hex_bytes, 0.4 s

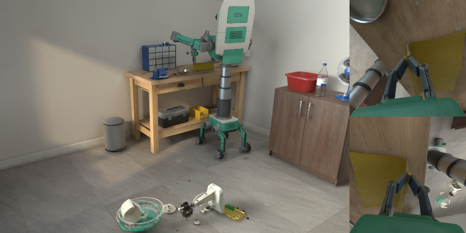R 468 608 3741, 3 99 -12, 30 -12 -95, 5. L 233 607 3663, 3 99 -12, -30 12 95, 4. Base. Camera 1594, 0 33 94, 100 0 0

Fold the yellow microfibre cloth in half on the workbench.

7D74957EA6767F87C6FFF825B6780796D7FA7CAFFF800800800
